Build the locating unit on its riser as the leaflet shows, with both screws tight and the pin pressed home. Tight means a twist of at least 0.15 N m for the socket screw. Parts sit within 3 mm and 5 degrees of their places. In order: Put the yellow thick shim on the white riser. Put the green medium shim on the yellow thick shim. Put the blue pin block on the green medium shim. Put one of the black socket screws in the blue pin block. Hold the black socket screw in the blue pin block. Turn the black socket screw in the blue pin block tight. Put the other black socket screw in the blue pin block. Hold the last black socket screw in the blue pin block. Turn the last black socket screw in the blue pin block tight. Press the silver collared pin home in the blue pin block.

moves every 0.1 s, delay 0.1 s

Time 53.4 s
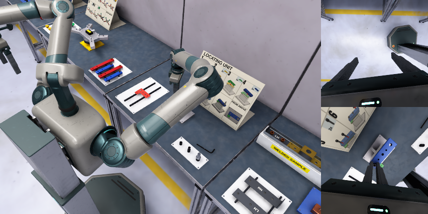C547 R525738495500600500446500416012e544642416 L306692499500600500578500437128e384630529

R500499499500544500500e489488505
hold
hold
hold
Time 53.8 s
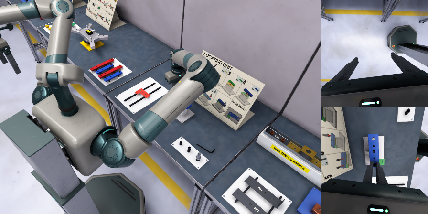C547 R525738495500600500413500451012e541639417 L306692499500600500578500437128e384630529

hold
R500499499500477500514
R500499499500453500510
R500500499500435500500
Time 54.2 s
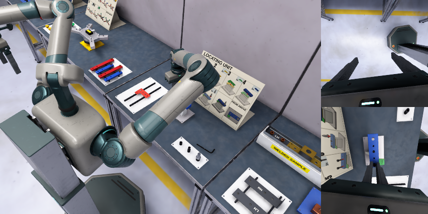C547 R525738495500600500419500441026e543641417 L306692499500600500578500437128e384630529

R500500498500431500500
R500500498500430500500
R500499498500430500500e512520498
R500499499500430500500e511519499
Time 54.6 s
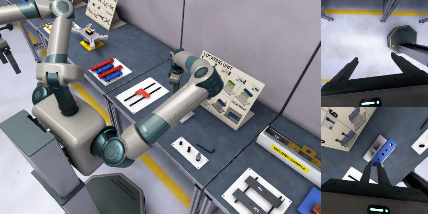C547 R525738495500600500488500401022e548648416 L306692499500600500578500437128e384630529

R500499498500430500500e510518499
R500500498500430500500e510519500
R500500499500430500500e509519500
R500500499500430500500e508518500
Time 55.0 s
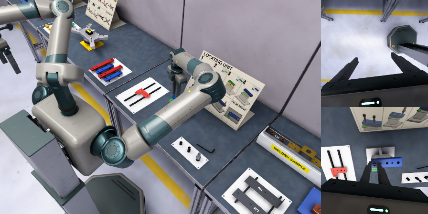C547 R525738494500600500565500424022e551654415 L306692499500600500578500437128e384630529

R500499499500430500500e507517500
R500499498500430500500e507516500
R500498498500430500500e506516500
R500499499500430501500e505516501
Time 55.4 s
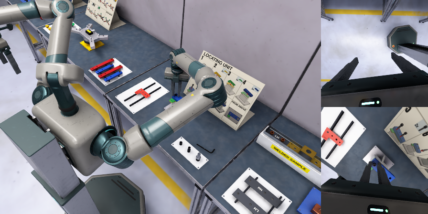C547 R525738494500600500600500497022e553659415 L306692499500600500578500437128e384629529

R500499499500430500500e504515501
R500499499500430500500e504515502
R500499499500430500500e504514502
R500499499500429500500e504514502
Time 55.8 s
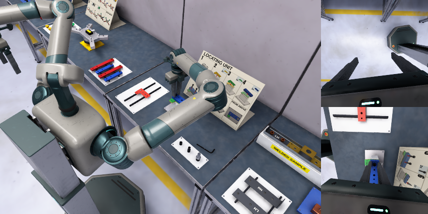C547 R525738494500600500569500572022e555664415 L306692499500600500578500437128e384630529

R500500499500429500500e504513502
R500500498500430500500e503513502
R500499498500430500500e503512502
R500499498500430500500e502512502
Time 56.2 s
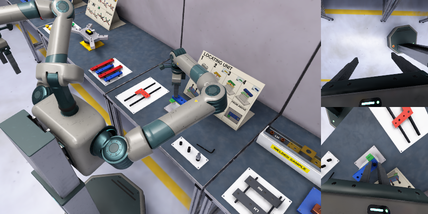C547 R525738494500600500492500600022e556668415 L306692499500600500578500437128e384630529

R500499499500430500500e502511502
R500500499500430500500e501512503
R500500499500430500500e501511503
R500500499500430500500e501511503
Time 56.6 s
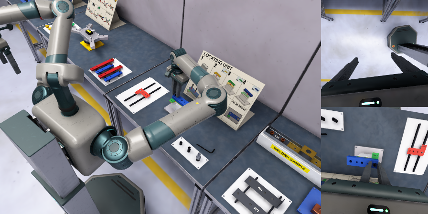C547 R525738495500600500421500561022e557672415 L306692499500600500578500437128e384630529

R500500499500433500500e501510503
R500499499500453499500
R500499499501475499478
R499499499500494500500
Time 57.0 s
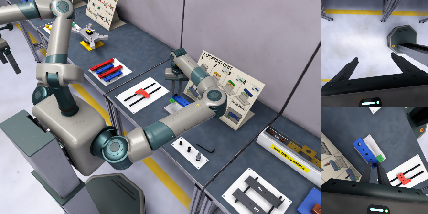C547 R525738495500600500400500496022e557674416 L306692499500600500578500437128e384630529

R499500498500506500500
R500499498500526500500
R500499498500548500500
R500499498500564500500e498492500
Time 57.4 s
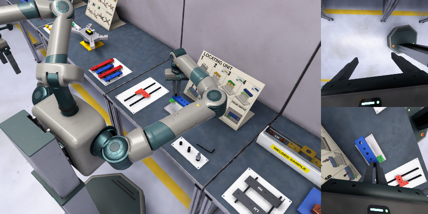C547 R525738495500600500400500509011e557673416 L306692499500600500578500437128e384630529

R500499498500570500500e498490500
R500499499500571500500e497490501
R500499499500572500500e497491501
R500499499500572500500e497491501
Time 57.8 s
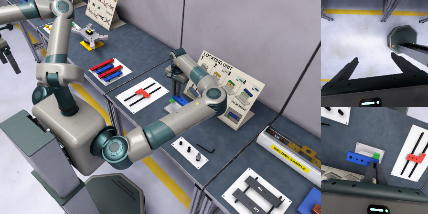C547 R525738495500600500439500579011e557670415 L306692499500600500578500437128e384630529

R500499499500572500500e497490500
R500499498500572500500e497490500
R500499498500572500500e497489500
R500500498500572500500e497489500
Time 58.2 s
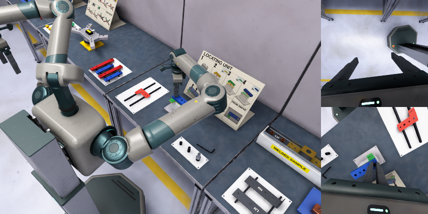C547 R525739495500600500520500598011e556666415 L306692499500600500578500437128e384630529

R500500498500571500500e496488501
R500500499500572500500e495488501
R500500499500572500500
R500500498500572500500
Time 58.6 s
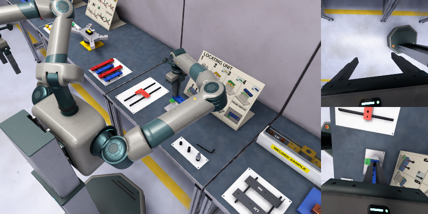C547 R525739495500600500587500550011e554661415 L306692499500600500578500437128e384630529

R500500498500572500500
R500500498500572500500e494486501
R500499498500572500500e493484502
R500500498500572500500e492483502
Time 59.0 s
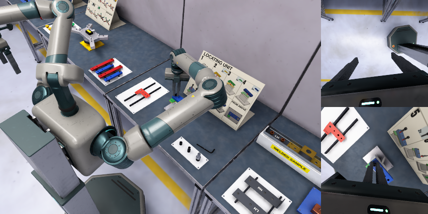C547 R525739495500600500594500467011e552657415 L306692499500600500578500437128e384630529

R500500498500573500500e491484503
R500500498500574500500e490483503
R500500498500575500500
R500499498500575500500
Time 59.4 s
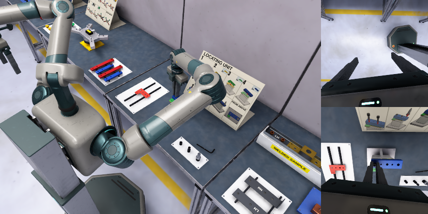C547 R525739495500600501536501407011e549650415 L306692499500600500578500437128e384630529

R500500498500575500500
R500500498500575500500e486480506
R500499498500576501500e484479506
R500499498500568500500
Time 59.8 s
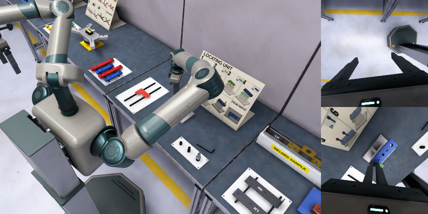C547 R525739495500600501450501414011e545643416 L306692499500600500578500437128e384630529

R500499498499546500500
R500499498499522500500
hold
hold
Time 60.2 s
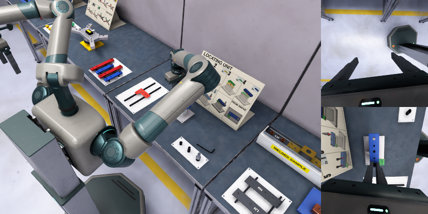C547 R525739495500600500413500450011e542640417 L306692499500600499578500437128e384630529

hold
R500498498500476500514
R500498498500452500511
R500498498500434500500
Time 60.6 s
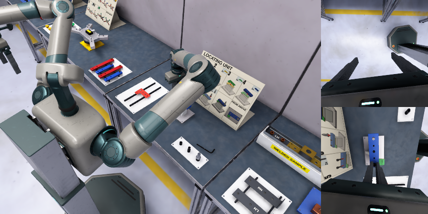C547 R525739495500600500421500439023e543642416 L306692499500600500578500437128e384630529

R500499499500429500500
R500499499500429500500
R500499499500428500500e512520499
R500499499500429500500e510519499
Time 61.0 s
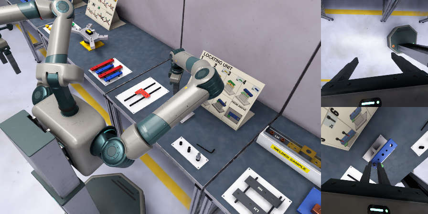C547 R525738495500600500491500400022e548649415 L306692499500600500578500437128e384630529

R500499499501428500500e509518500
R500500499500428500500e509519500
R500500499500428500500e508518501
R500500499500429500500e507518501
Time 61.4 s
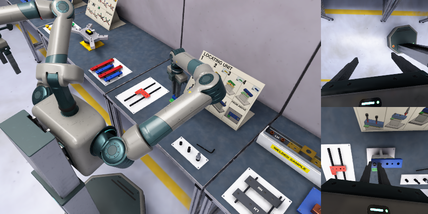C547 R525738494500600500570500428022e551655415 L306692499500600500578500437128e384630529

R500499499500429500500e507518501
R500499499500428500500e507517501
R500499498500428500500e506516501
R500500498500428500500e505515501
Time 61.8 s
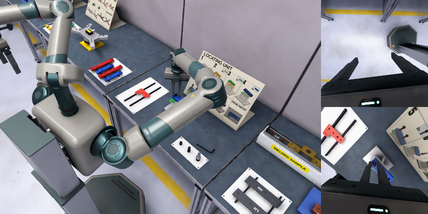C547 R525738495500600500600500505022e554660415 L306692499500600500578500437128e384629529

R500500498500428500500e505515501
R500500499500428500500e504515501
R500499499500429500500e504514502
R499500498500429500500e503514502
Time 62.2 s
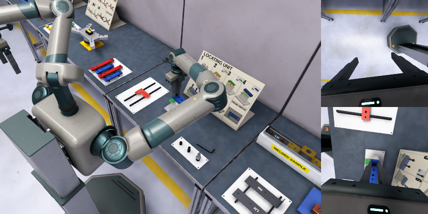C547 R525739494500600500562500579022e555665415 L306692499500600500578500437128e384630529

R500499498500428500500e503513502
R500500498500428500500e503513502
R500500499500428500500e502513502
R500499499500428500500e502512503
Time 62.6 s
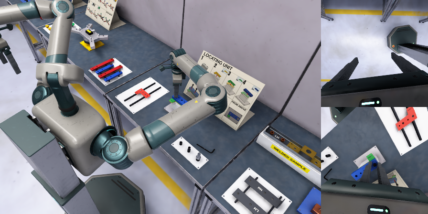C547 R525738494500600500482500598022e557669415 L306692499500600500578500437128e384630529

R500500499500428500500e501512503
R500498499500429500500e501510503
R499499499500433500500e501510503
R499499499500452500500
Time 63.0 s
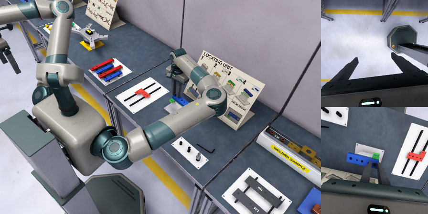C547 R525739495500600500414500551022e557672415 L306692499500600500578500437128e384630529

R500499498500475499478
R500499499500493499500
R500499499500505500500
R500499499500525500500
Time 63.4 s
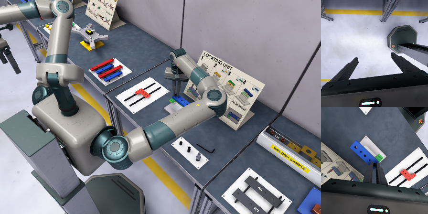C547 R525738495500600500402500522011e557673416 L306692499500600500578500437128e384630529

R500499499500546500500
R500499499500562500500e498492500
R500500499500568500500e498490500
R500499499501570500500e498489499
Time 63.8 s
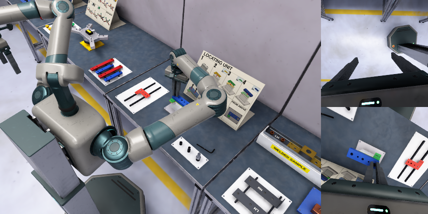C547 R525739495500600500427500568011e557671416 L306692499500600500578500437128e384630529

R500499499500571500500e498490500
R501499499500572500500e497491500
R501499499500572500500e497490500
R501499499500572500500e496490500
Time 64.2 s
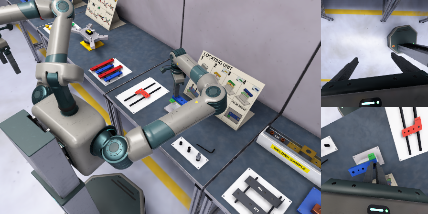C547 R525739495500600500503500600011e556667415 L306692499500600499578500437128e384630529

R500499498500572500500e496489500
R500499498500572500500e496488500
R500499498500572500500e496487501
R500499498500572500500e495487501
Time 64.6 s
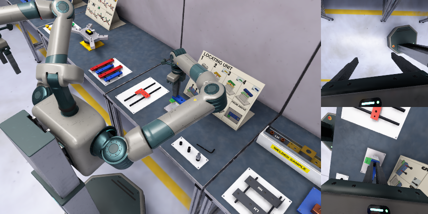C547 R525739495499600500577500564011e555663415 L306692499500600500578500437128e384630529

R500499498500572500500e495487501
R500499498500572500500e494487502
R500499498500572500500e494487502
R500499499500572500500e493486502
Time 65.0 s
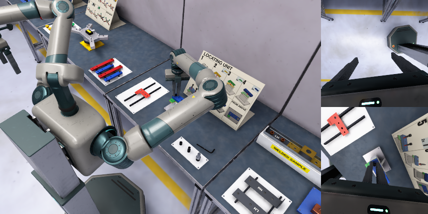C547 R525739494500600500599500485012e553658415 L306692499500600500578500437128e384630529

R500499499500572500500e492486502
R501499499500572500500e492484503
R501499498500573500500e491484503
R501499498500573500500e490483503
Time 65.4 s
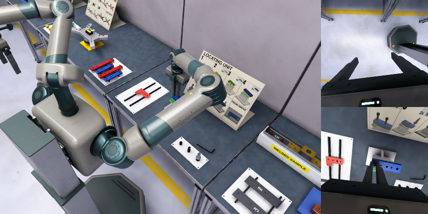C547 R525739495499600500554501416012e550652415 L306692499500600500578500437128e384630529

R500498498500572500500e489483504
R500498498499572500500e488482505
R500498498499571500500e487481506
R501499498499572500500e486481506
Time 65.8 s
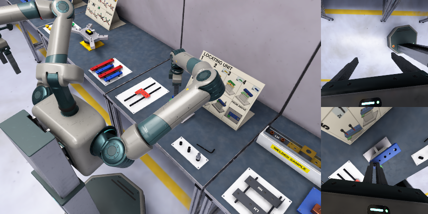C547 R525739495500600501472500404012e547646416 L306692499500600500578500437128e384630529

R500499498500569500500e485481505
R500498498500549500500
R500498499500526500500
hold
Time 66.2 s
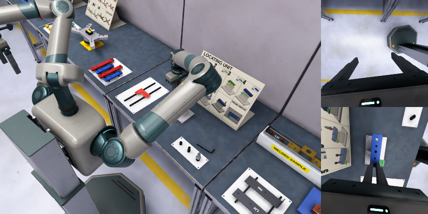C547 R525739495500600500415500447011e543641416 L306692499500600500578500437128e384630529

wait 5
R500497499
hold
hold
R500497499501499500514
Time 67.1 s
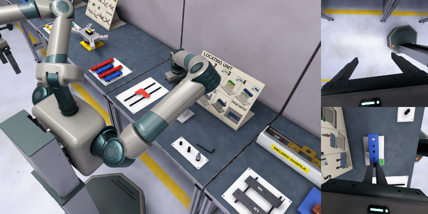C547 R525739495500600500414500450011e542640417 L306692499500600500578500437128e384630529

hold
hold
R500500498500500500500
R501492496500494500500
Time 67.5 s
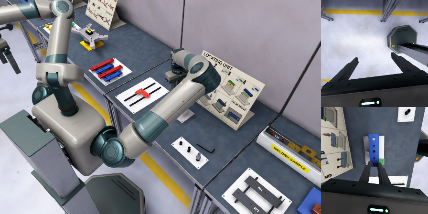C547 R525738495500600501414500449025e543640416 L306692499500600500578500437128e384630529

R501476493500484500500
R504468480500468500500
R507473459500453500500
R511487442500442500500
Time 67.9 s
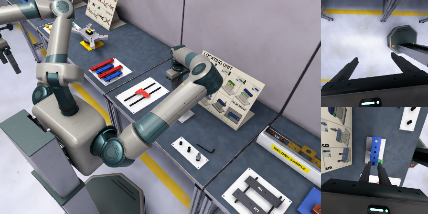C547 R526730489500600500434500425025e546639409 L306692499500600499578500437128e384630529

R512500437500436500500
R511508440500433500505
R510513445499433500500e525525452
R509515448499433499500e522526454
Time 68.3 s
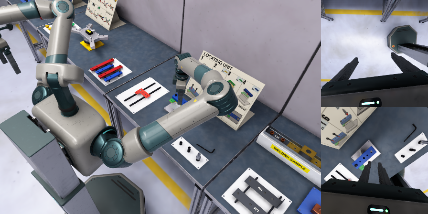C547 R530731469500600501505501400030e556646389 L306692499500600500578500437128e384630529

R508516449499433499500e519526455
R508517448500432500500e518529453
R509517447500432500500e515530451
R510518446499433500500e512532448
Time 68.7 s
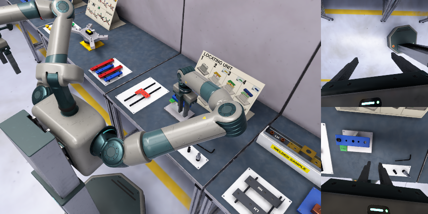C547 R533737451500600501575501434030e563655372 L306692499500600499578500437128e384629530

R510518445499433500500e508533446
R511519443499434500500e505534442
R512519440500435500500e501535437
R511519441500443500500
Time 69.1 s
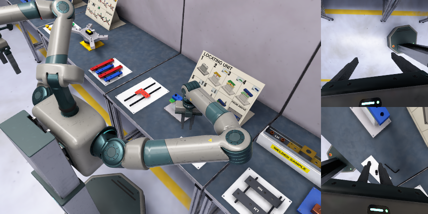C547 R538744432500600501600500507030e565667352 L306691499500600500578500437128e384630529

R510517447499454500500
R507512461499470500500
R504506478499484500500
hold
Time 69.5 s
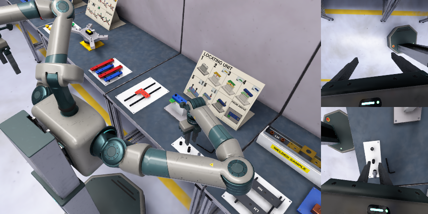C547 R541749417499600501587500549030e563677335 L307691498500600500578500437128e384630530

hold
hold
hold
hold
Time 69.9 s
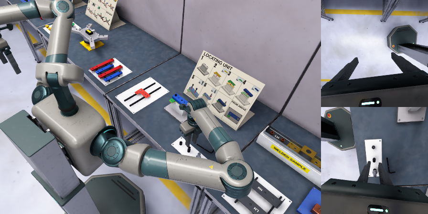C547 R541749417499600500587501550030e563677335 L307691499500600500578500437128e384630530

hold
hold
R498499500
hold
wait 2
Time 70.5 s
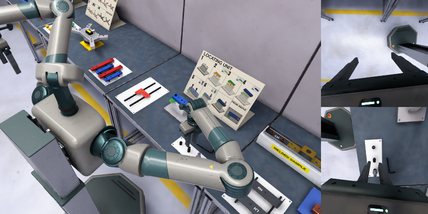C547 R540749417499600500587501549030e563677335 L307692499500600500578500437128e384630530

R499509500
R498518500
R497525500
R497524500
R498519500
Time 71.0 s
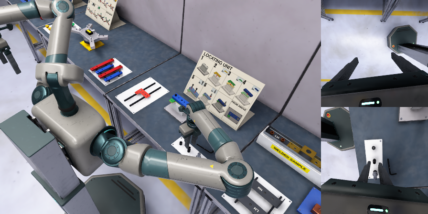C547 R540755417499600500587501549030e563679336 L307692499500600500578500437128e384630530

R498514500
R499508500
hold
hold
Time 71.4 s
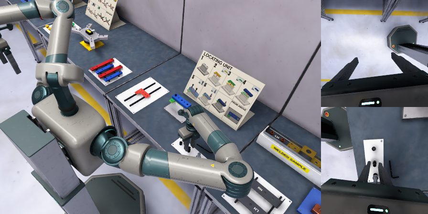C547 R540760417499600500587501549030e564680337 L307691499500600500578500437128e384630530

hold
R499499499500500499470
hold
hold
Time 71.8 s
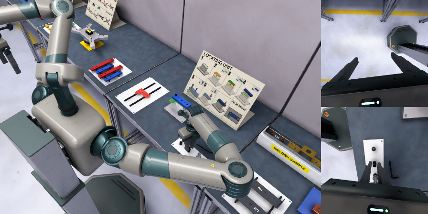C547 R540760417500600500587500549012e564680337 L307692499500600500578500437128e384630530

hold
R500498499
R500492499
R500485499e498492498
R499475499
